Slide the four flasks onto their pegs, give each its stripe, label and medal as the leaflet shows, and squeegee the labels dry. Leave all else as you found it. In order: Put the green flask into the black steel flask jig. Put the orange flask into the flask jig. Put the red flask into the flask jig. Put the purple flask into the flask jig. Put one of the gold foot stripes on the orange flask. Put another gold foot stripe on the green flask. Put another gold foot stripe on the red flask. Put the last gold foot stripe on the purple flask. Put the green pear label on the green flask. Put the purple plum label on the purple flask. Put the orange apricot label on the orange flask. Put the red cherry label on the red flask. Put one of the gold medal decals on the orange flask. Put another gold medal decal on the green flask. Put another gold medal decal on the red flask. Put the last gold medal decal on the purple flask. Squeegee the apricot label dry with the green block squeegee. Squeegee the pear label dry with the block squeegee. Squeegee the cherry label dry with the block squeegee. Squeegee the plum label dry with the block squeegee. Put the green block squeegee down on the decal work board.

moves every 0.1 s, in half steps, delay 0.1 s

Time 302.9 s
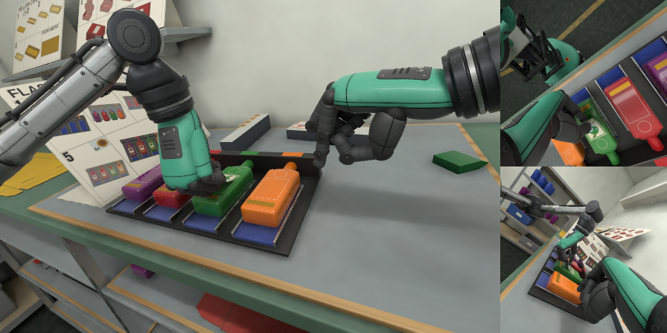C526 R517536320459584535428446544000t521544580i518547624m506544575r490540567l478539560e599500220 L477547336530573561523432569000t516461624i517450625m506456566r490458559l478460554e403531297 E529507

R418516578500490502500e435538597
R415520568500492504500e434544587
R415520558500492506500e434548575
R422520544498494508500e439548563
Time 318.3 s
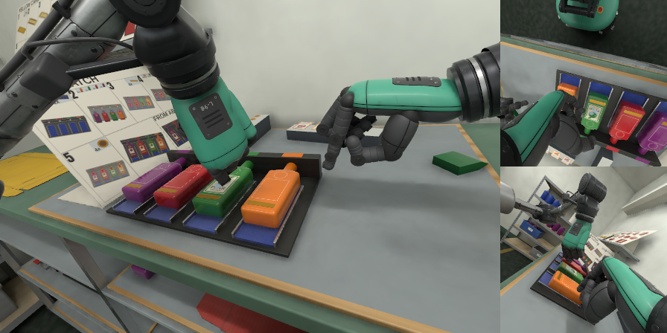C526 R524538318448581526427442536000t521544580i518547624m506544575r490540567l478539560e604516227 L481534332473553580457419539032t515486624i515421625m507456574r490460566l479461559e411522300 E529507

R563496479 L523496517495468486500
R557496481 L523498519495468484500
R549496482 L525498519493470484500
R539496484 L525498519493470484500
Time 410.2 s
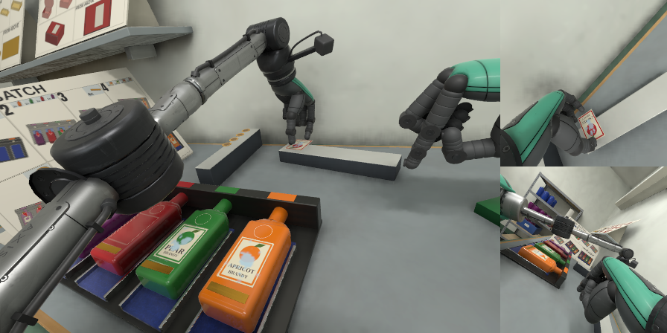C526 R542536310449582525427443537000t521544580i518547624m506544575r490540567l478539560e613523214 L522551381486597482439477424036t515489624i515418625m506457574r490460566l478461559e464521307 E529507

hold
L500502500498500502500
L500506500498498504500
L498508498498498504500
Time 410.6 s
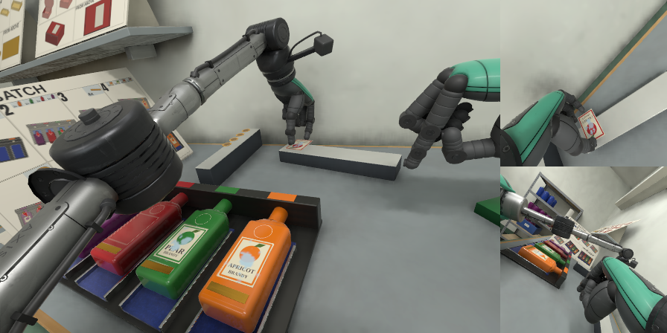C526 R542536310449582525427443537000t521544580i518547624m506544575r490540567l478539560e613523214 L521551381485597481439476425036t515489624i515418625m506457574r490460566l478461559e465521307 E529507

L496508496496500504500
L496508496496500504500
L496506494496500504500
L494504494496500502500
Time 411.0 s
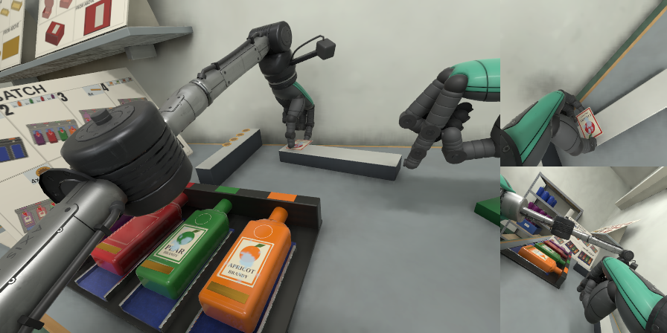C526 R542536310449582525427443537000t521544580i518547624m506544575r490540567l478539560e613523214 L521553380482596479440472425036t515489624i515418625m506457574r490460566l478461559e467521307 E529507

L494500492496500502500
L494494492
L496490494
L496488496
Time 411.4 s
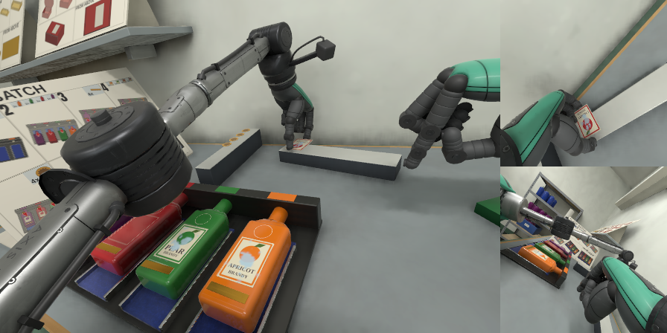C526 R542536310449582525427443537000t521544580i518547624m506544575r490540567l478539560e613523214 L520553378481595476441469425036t515489624i515418625m506457574r490460566l478461559e466521307 E529507

L498490496
L500492496
L500492496
hold
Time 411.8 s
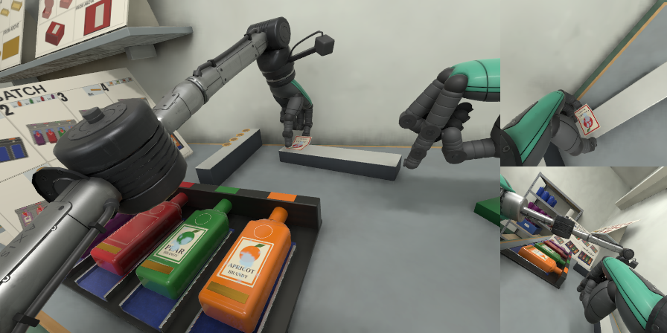C526 R542536310449582525427443537000t521544580i518547624m506544575r490540567l478539560e613523214 L519551378481595476441469425036t515489624i515418625m506457574r490460566l478461559e465520307 E529507

hold
hold
L500502502502500498500t500495500i500505500
L502504506504500496500
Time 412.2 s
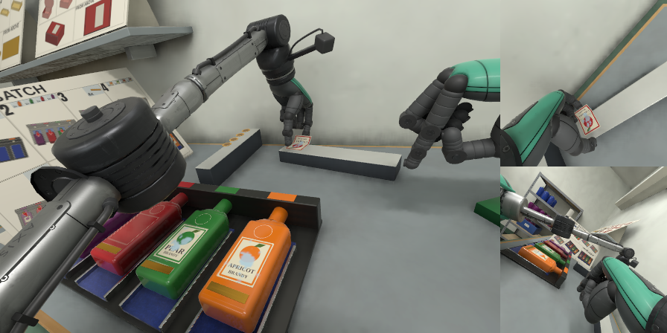C526 R542536310449582525427443537000t521544580i518547624m506544575r490540567l478539560e613523214 L519551378481595476441469425036t515489624i515418625m506457574r490460566l478461559e465520307 E529507

L502504508504500496500t500499500i500501500
L502502506504502498500t500494500i500506500r500500499
Lt500499500i500502500r499500500
Lt500496500i500505500r500500499
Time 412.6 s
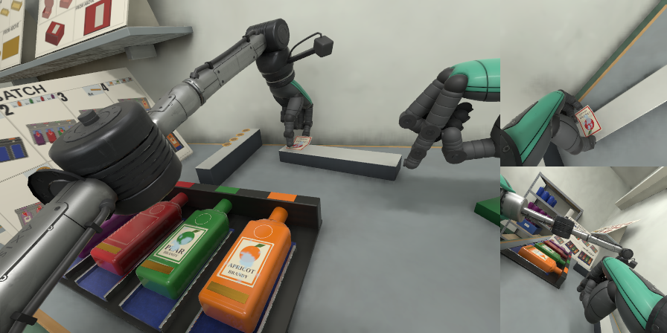C526 R542536310449582525427443537000t521544580i518547624m506544575r490540567l478539560e613523214 L520552379483596479440473425030t515485624i515422625m506457574r490460566l478461559e463521308 E529507

Lt500501500i500499500r500500501
hold
L500500500t500498500i500503500
L504500502502500498500t500495500i500505500
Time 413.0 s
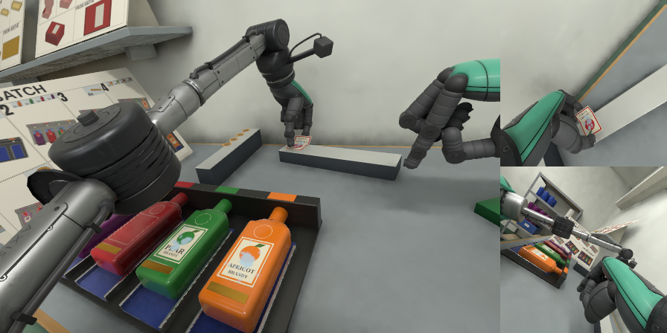C526 R542536310449582525427443537000t521544580i518547624m506544575r490540567l478539560e613523214 L520552379483596479440473425027t515483624i515424625m506457574r490460566l478461559e463521308 E529507

L506500504
L506498504502498496500t500495500i500504500
L506498504t500498500
L502498502502500498500t500491498i501510498m500500498r500500498l500500499
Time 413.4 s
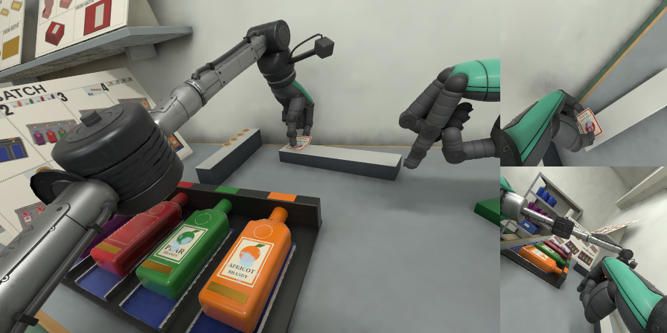C526 R542536310449582525427443537000t521544580i518547624m506544575r490540567l478539560e613523214 L521552380485597480440475424020t515478624i515429625m506457574r490460566l478461559e464521308 E529507

Lt500499500i500502500m500500501r500500499l500500501
Lt500493499i500507499m500500499r500500499l501500499
Lt500503501i499496501m500500501r500500501l501500501
Lt500500501i500501500
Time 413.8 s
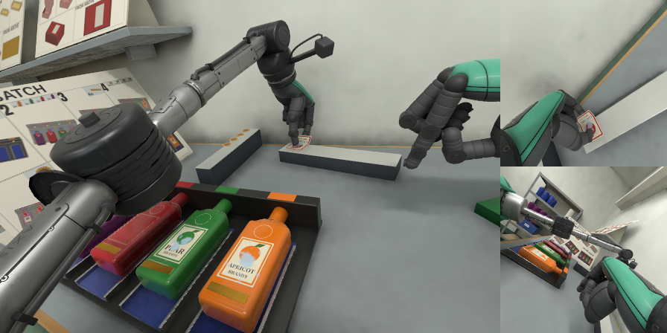C526 R542536310449582525427443537000t521544580i518547624m506544575r490540567l478539560e613523214 L521552380485597481439476424013t515473624i516434625m506457574r490460565l479461559e463521308 E529507

L502500502t500498501i500503501l500500501
L504500506502500500500t500495500i500504500
L504498506504500498500t500494500i500505500
L502498504t500493498i501506498r500500499l500500499
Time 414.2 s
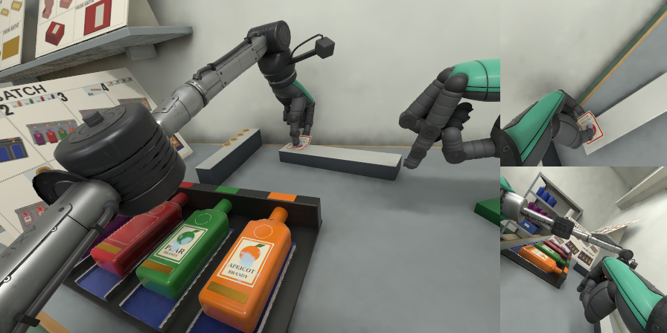C526 R542536310449582525427443537000t521544580i518547624m506544575r490540567l478539560e613523214 L522552381485597482439477424009t515471625i515437626m506457574r490460566l479461560e465521307 E529507

L500500502t500498500i500502500r500501500l500501500
Lr500501500l500501500
Lr500500501l500500501
Lr500499500l500499500
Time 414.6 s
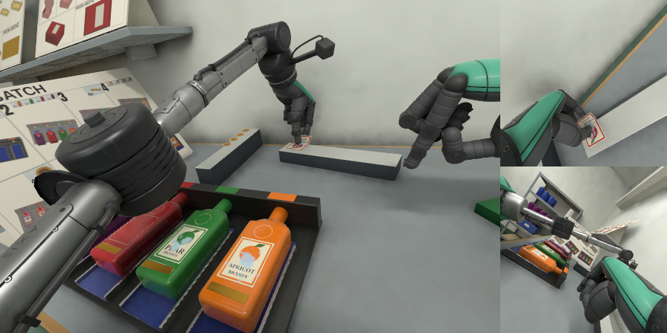C526 R542536310449582525427443537000t521544580i518547624m506544575r490540567l478539560e613523214 L522552382486598483439478424003t515467624i516440625m506457574r490460566l479461560e465522307 E529507

L500498500t500497500i500503500
Lt500494500i501505500
Li501505500
Lt500495500i501506500
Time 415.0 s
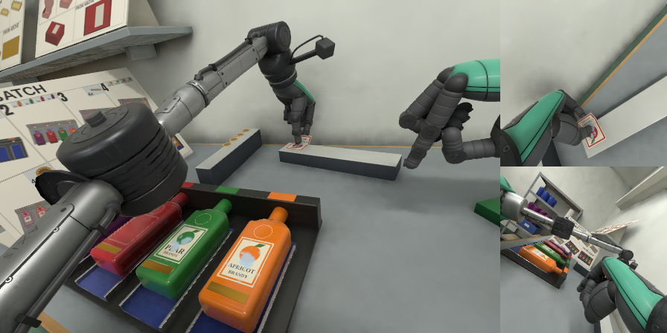C526 R542536310449582525427443537000t521544580i518547624m506544575r490540567l478539560e613523214 L522552382486598483439478424001t515465625i516441626m506457574r490460566l479461560e465522307 E529507

Lt500495500i501506500
Lt500497500i500504500
Lt500494498i501507498m500500499r500500499l500500499
L502500500t500493497i501507497m500500497r500500497l500500497
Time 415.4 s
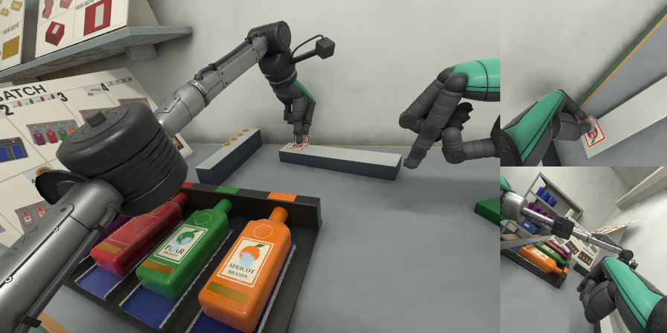C526 R542536310449582525427443537000t521544580i518547624m506544575r490540567l478539560e613523214 L522552382486598483439478424000t515460625i517446626m506457574r490459566l479461560e465521307 E529507

Lt500492498i501508498
Lm500500497r500500497
Lm500500497r500500497l501499498
Lm500500497l501499498
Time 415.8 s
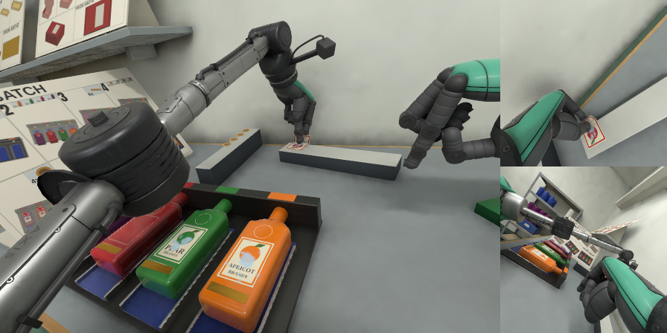C526 R542536310449582525427443537000t521544580i518547624m506544575r490540567l478539560e613523214 L523552382486598483439478424000t515459625i516447626m506457571r490460563l478461557e466521307 E529507

hold
Lm500499498r500499498l500500498
hold
hold
hold
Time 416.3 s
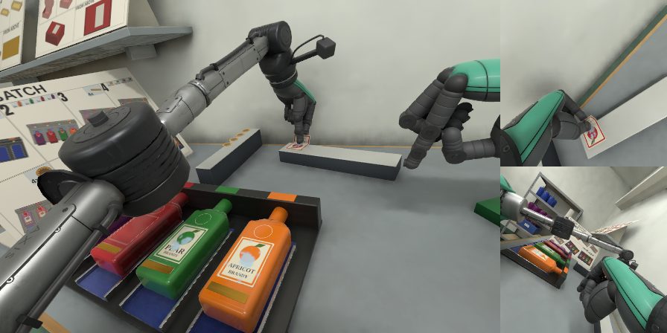C526 R542536310449582525427443537000t521544580i518547624m506544575r490540567l478539560e613523214 L523552382486598483439478424000t515459625i516447626m506456567r490459559l479460554e466521307 E529507

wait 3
L500496500
L500492498
L498486496
L496484494
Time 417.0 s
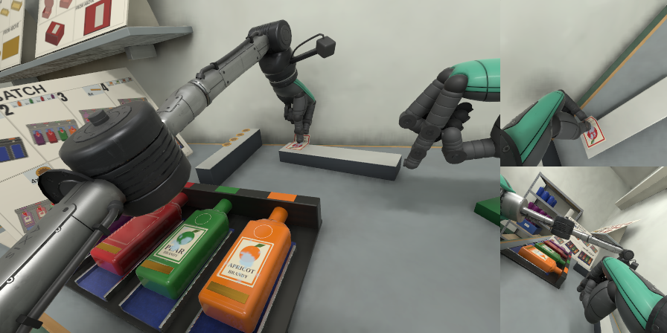C526 R542536310449582525427443537000t521544580i518547624m506544575r490540567l478539560e613523214 L523551382486598483439478424000t515459625i516447626m506456567r490459559l479460554e466521307 E529507

L494482492
L493482490
L492482492
L492482492
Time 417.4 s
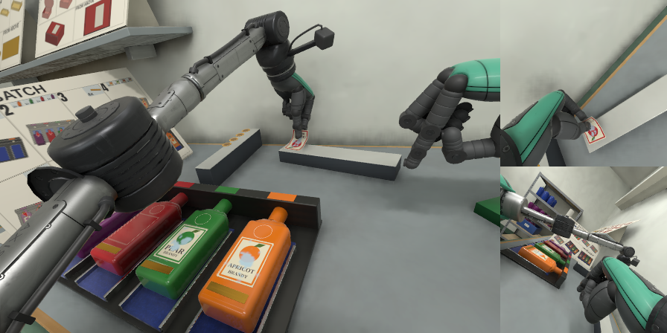C526 R542536310449582525427443537000t521544580i518547624m506544575r490540567l478539560e612523214 L522548380486598483439478424000t515458625i516447626m506456567r490459559l479460554e463520307 E529507

L494482490
L493482490e482486497
L492480492
L492480492
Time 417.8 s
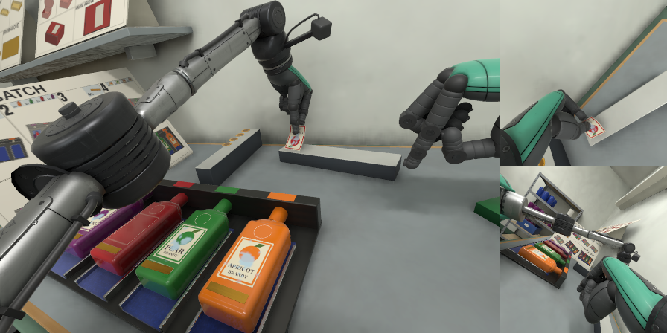C526 R542536310448582525427443537000t521544580i518547624m506544575r490540567l478539560e613523214 L520544379486598483439478424000t515458625i516447626m506456567r490459559l479460554e460518307 E529507

L496482492
L498484496
L498486496t502493498i501507498
L498488496
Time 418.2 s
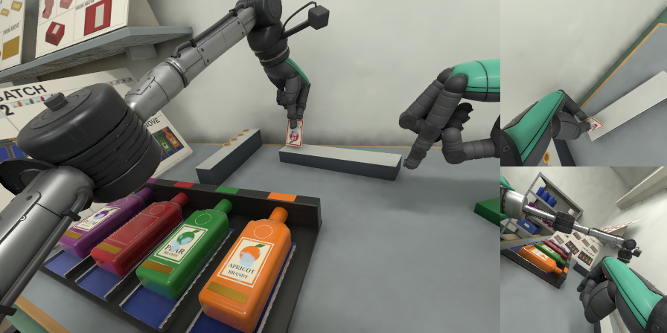C526 R542536310449582525427443537000t521544580i518547624m506544575r490540567l478539560e613523214 L519540377486598483439478424000t515458625i516447626m506456567r490459559l479460554e460516307 E529507

L498492498
hold
hold
L498496494502508500500
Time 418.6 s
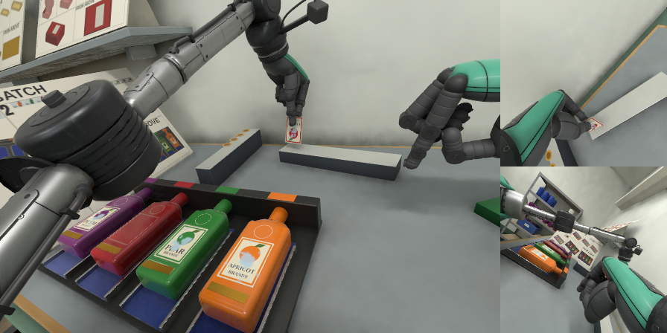C526 R542536310449582525427443537000t521544580i518547624m506544575r490540567l478539560e613523214 L519539377486598483439478424000t515459625i516448626m506456567r490459559l479460554e460515306 E529507

L494492490502516502500
L491488486504520502500
L491488484504524502500
L487484481504530504500
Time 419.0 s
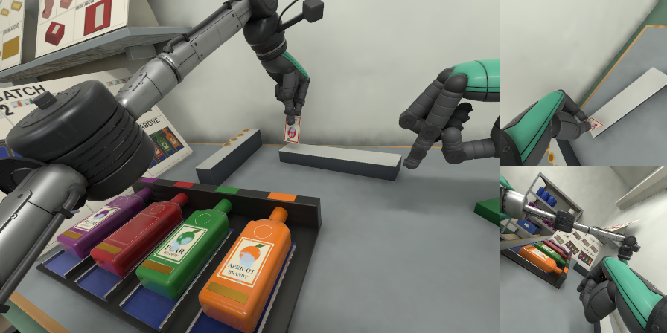C526 R542536310449582525427443537000t521544580i518547624m506544575r490540567l478539560e613523214 L518538375484598486432479430000t515459625i516448626m506456567r490459559l479460554e457515307 E529507

L487482477504534506500
L485484477506536506500
L485488477506536506500
L485492477506534508500
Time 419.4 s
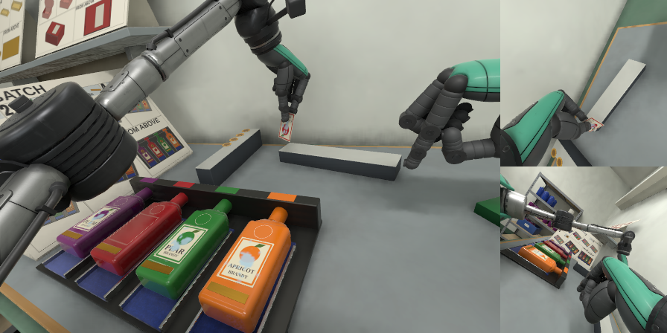C526 R542536310448582525427443537000t521544580i518547624m506544575r490540567l478539560e613523214 L515534371478597495418478447000t515459625i516448626m506456567r490459559l479460554e451515307 E529507

L487494477506534510500
L487494477508534510500e478494497
L485494477507534510500
L485494477507534512500
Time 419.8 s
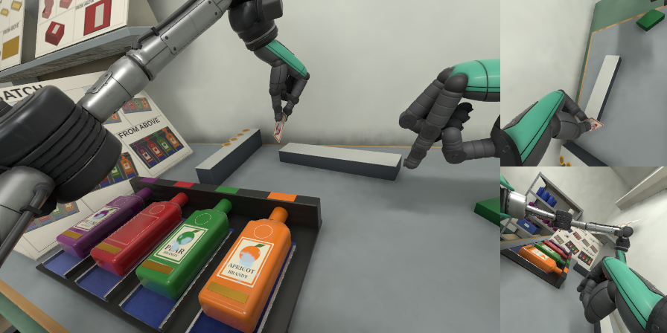C526 R542536310448582525427443537000t521544580i518547624m506544575r490540567l478539560e613523214 L511533367471595507408475469000t515459625i516448626m506456567r490459559l479460554e446514307 E529507

L487496477507532512500
L485498477507532512500
L483498475507532514500
L485498475509532514500
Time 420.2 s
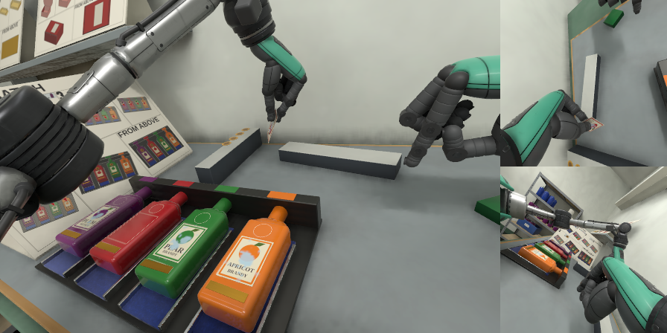C526 R542536309449582525427443537000t521544580i518547624m506544575r490540567l478539560e613523213 L508532363466592522406468491000t515459625i516448626m506456567r490459559l479460554e441514307 E529507

L485498477509532514500
L485498477507532514500
L487498477507532514500e482494495
L485500477509532516500
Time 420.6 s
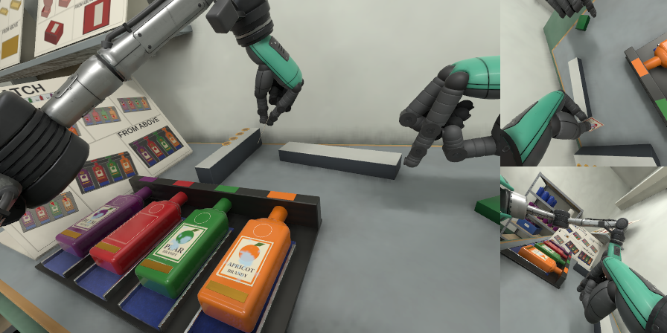C526 R542536309448582525427443537000t521544580i518547624m506544575r490540567l478539560e613523213 L504531359464586537410458511000t515459625i516448626m506456567r490459559l479460554e437514307 E529507

L485500477509532516500
L485504477507530516500
L485502477507530514500
L483502477507532514500
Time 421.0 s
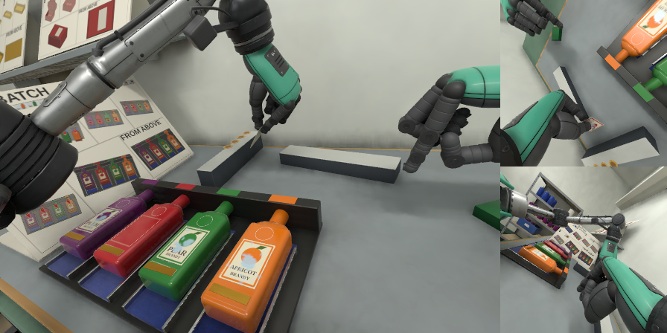C525 R542537310449582525427443537000t521544580i518547624m506544575r490540567l478539560e613524214 L501532355465578552421446528000t515459625i516448626m506456567r490459559l479460554e433515307 E529507

L483500475507532516500
L483500475507532516500
R498500500 L485502477507532514500e478498491
R490500506 L483504479505532514500
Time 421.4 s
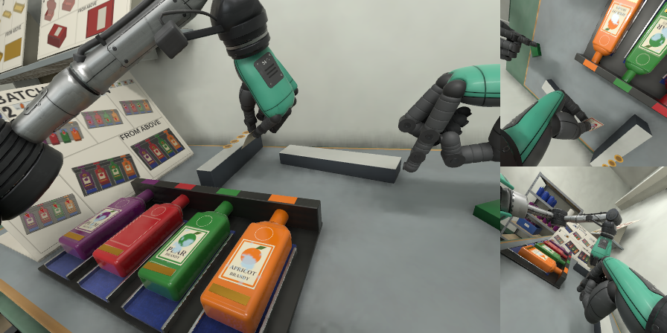C526 R542537310449582525427443537000t521544580i518547624m506544575r490540567l478539560e613524214 L498533350471570565436435542000t515459625i516448626m506456567r490459559l479460554e428516306 E529507

R482500509 L481504479505532514500
R471494515 L481498477505532512500
R463498516 L481502475505532514500
R457498522 L483504477503534514500
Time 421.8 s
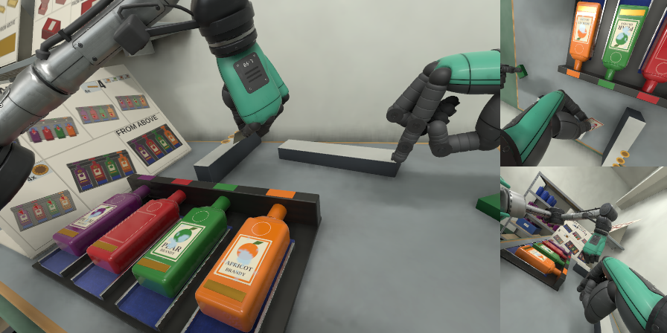C526 R538535311449582525427443537000t521544580i518547624m506544575r490540567l478539560e611522216 L493531345482564575455427551000t515459625i516448626m506456567r490459559l479460554e422515303 E529507

R453498526 L483504481501534512500
R449496527 L481502481499534510500
R446494529 L481500479498536510500e475504489
R445496527 L481500479496536508500e475504489
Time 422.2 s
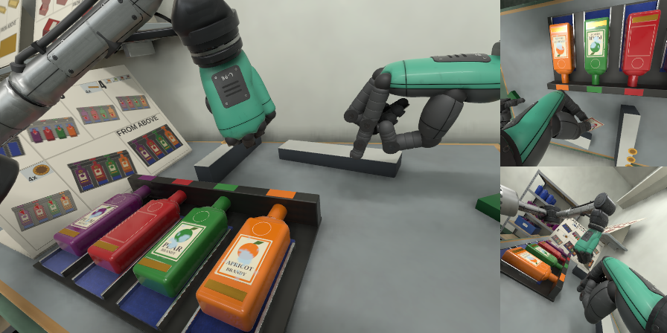C526 R528534317449582525427443537000t521544580i518547624m506544575r490540567l478539560e607520224 L490532341496561579476423559000t515459625i516448626m506456567r490459559l479460554e417517302 E529507

R445500525 L483500479496534508500e479504489
R445502527 L483504479494534508500
R446502529 L483504483492534508500
R447494527 L485498485494532506500
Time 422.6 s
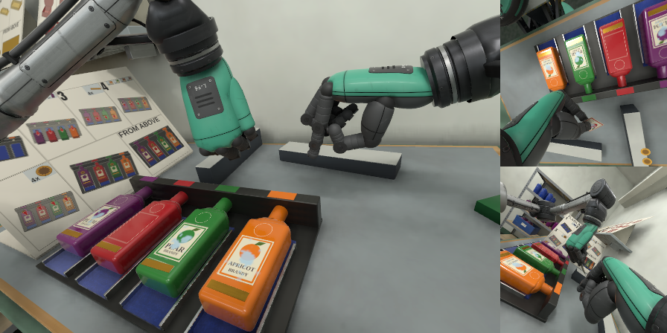C526 R516535324449582525427443537000t521544580i518547624m506544575r490540567l478539560e600519234 L487533337513564576498424564000t515459625i516448626m506456567r490459559l479460554e412519300 E529507

R447496523 L485500485494528506500
R451498522 L487500485494524506500
R457500522 L489500489494520504500
R463500520 L490500494494516504500
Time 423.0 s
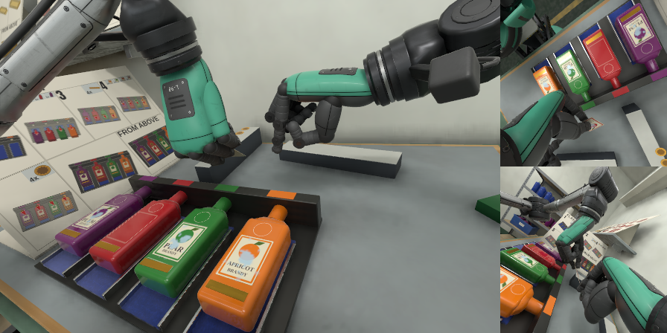C526 R505534330449582525427443537000t521544580i518547624m506544575r490540567l478539560e592517241 L484533333527568569515427566000t515459625i516448626m506456567r490459559l479460554e409520298 E529507

R467500518 L494500494496514502500
R473498513
R480498509 L498500498
R490498505 L500500500500500502500
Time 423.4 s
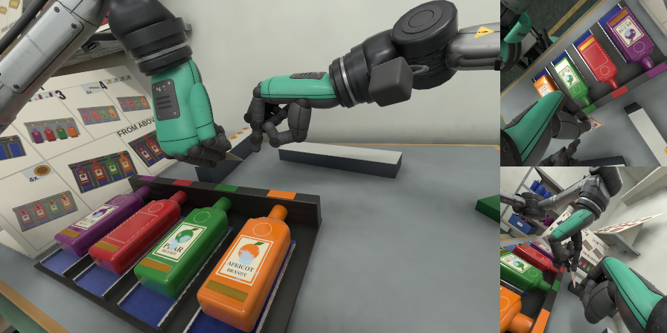C526 R498534335449582525427443537000t521544580i518547624m506544575r490540567l478539560e586517246 L483533332532570564523429566000t515459625i516448626m506456567r490459559l479460554e408521298 E529507

L500498500
L500498500500500500500
R500498498
hold
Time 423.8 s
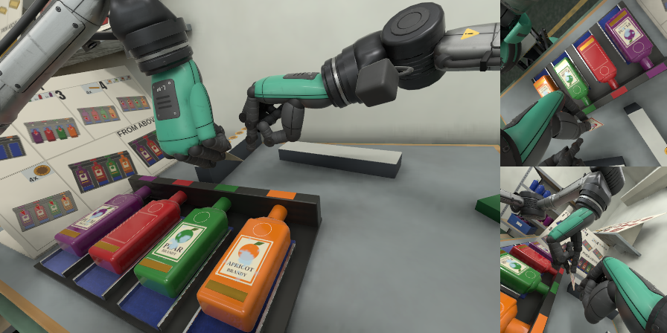C526 R497534335449582525427443537000t521544580i518547624m506544575r490540567l478539560e585517247 L482533332532570564524429566000t515459625i516448626m506456567r490459559l479460554e408521298 E529507

B495504500
B485511500
L494498496 B474519500
B466525501
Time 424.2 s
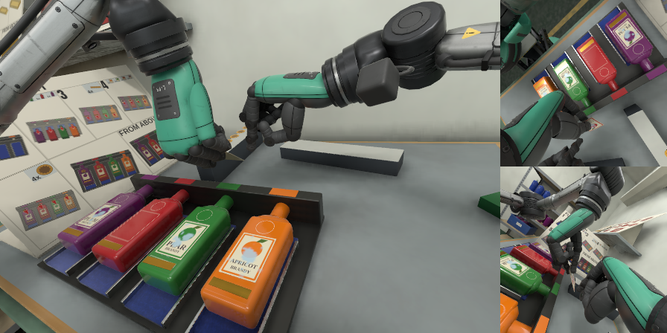C526 R497534335448582525427442537000t521544580i518547624m506544575r490540567l478539560e583516246 L482533332531571563524429567000t515459625i516448626m506456567r490459559l479460554e406521297 E529507

B462529501
B460530500
B461529500
B465526500
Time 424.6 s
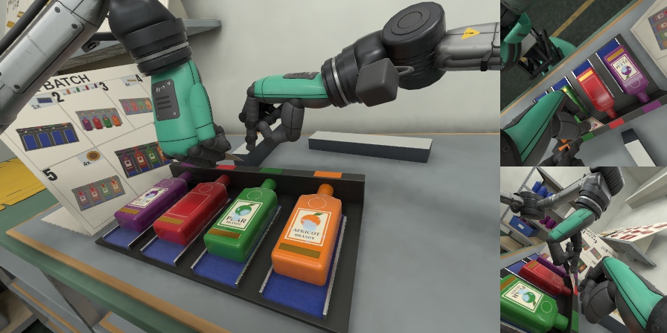C526 R497534335449582525427443537000t521544580i518547624m506544575r490540567l478539560e585517247 L482533332532570564523429566000t515459625i516448626m506456567r490459559l479460554e408521298 E529507

B472520500
B481513500
B492506500
hold
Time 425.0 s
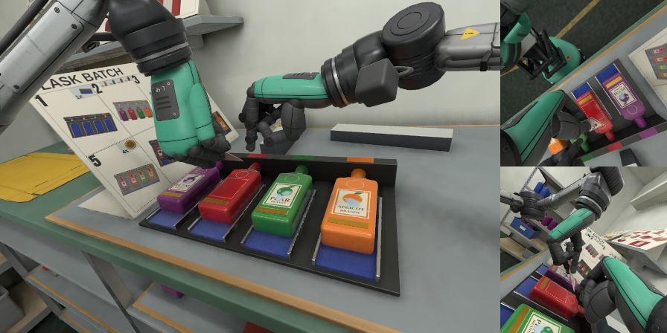C526 R497534335449582525426443537000t521544580i518547624m506544575r490540567l478539560e586517247 L482533332532570564523429566000t515459625i516448626m506456567r490459559l479460554e409521298 E529507

hold
hold
hold
hold
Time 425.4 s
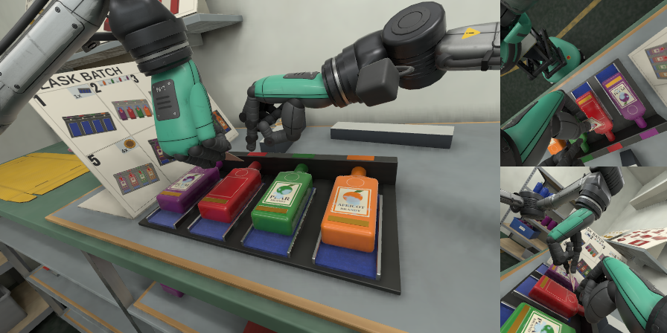C526 R497534335448582525427443537000t521544580i518547624m506544575r490540567l478539560e585517246 L482533332532570564524429566000t515459625i516448626m506456567r490459559l479460554e407521298 E529507

hold
hold
L500504500
L500508500
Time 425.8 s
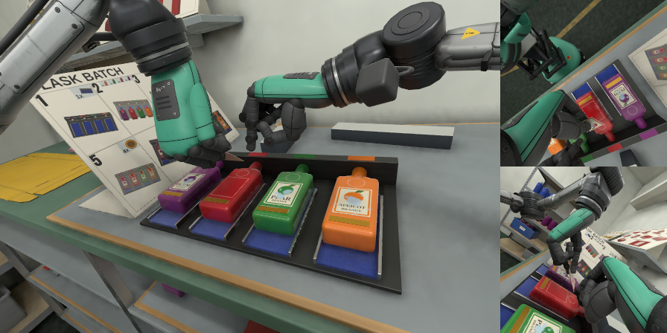C526 R497534335449582525427443537000t521544580i518547624m506544575r490540567l478539560e585517246 L482533332532570564524429566000t515459625i516448626m506456567r490459559l479460554e408521298 E529507

L502510502
L504512502498498498500
R500504500 L504512502
R500510500 L502512502
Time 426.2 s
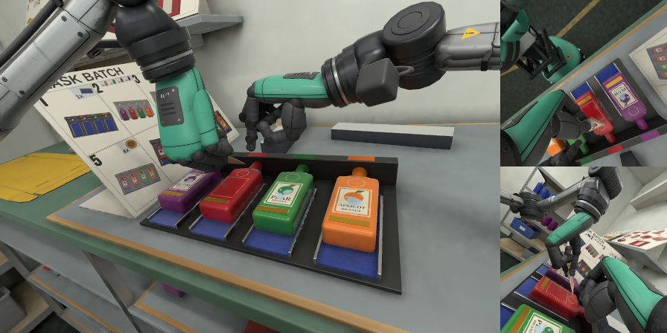C526 R497534335449582525427443537000t521544580i518547624m506544575r490540567l478539560e585517247 L483536333532570564523429567000t515459625i516448626m506456567r490459559l479460554e407522298 E529507

R500514500 L502514502
R500516500 L502514502498500500500
R500518500 L500512502
R500518500 L500512502
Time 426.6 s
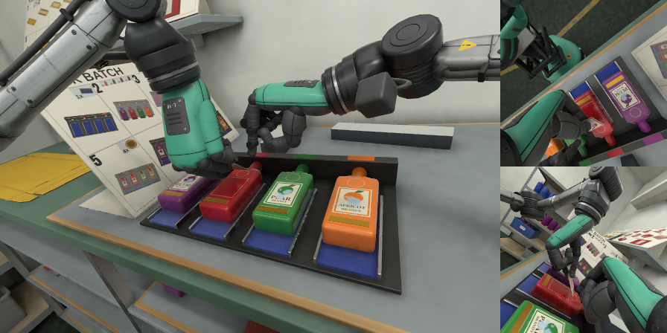C526 R497537336448582525427443537000t521544580i518547624m506544575r490540567l478539560e585518247 L483539333532571563522430568000t515459625i516448626m506456567r490459559l479460554e407523298 E529507

R498518502 L500514500498500500500
R496518502 L500514498496500500500
R492516502 L498512496
R488512503 L496512494498500502500
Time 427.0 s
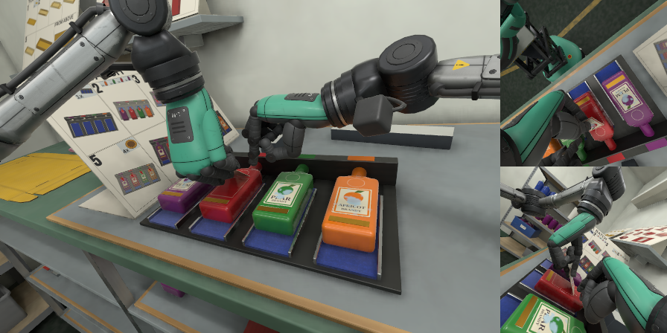C526 R496541336449582525427443537000t521544580i518547624m506544575r490540567l478539560e585520248 L483542333532572562522431569000t515459625i516448626m506456567r490459559l479460554e407525298 E529507

R484510503 L496512494
R484510505 L498510494
R484508507 L500508496
R484506507 L500506498498500500500
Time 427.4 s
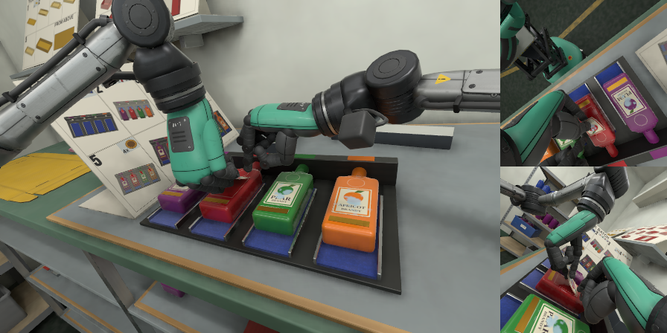C526 R493544337449582525427443537000t521544580i518547624m506544575r490540567l478539560e583522249 L483544332531573561523432570000t515459625i516448626m506456567r490459559l479460554e406526298 E529507

R482504503 L498506496
R484504503 L498504496
R488502503 L500502498
R488502501
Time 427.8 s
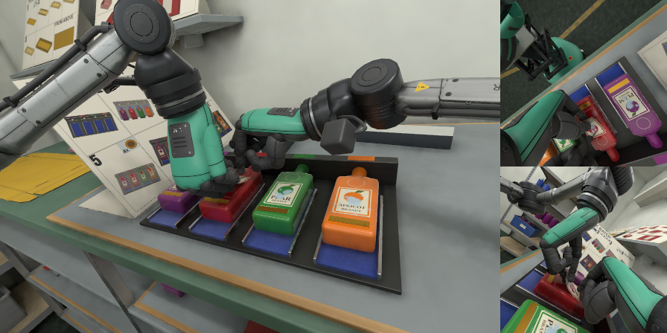C526 R490545339449582525427443537000t521544580i518547624m506544575r490540567l478539560e581522251 L483546332531573560523432570000t515459625i516448626m506456567r490459559l479460554e405526298 E529507

R490502501
R494502502
hold
hold
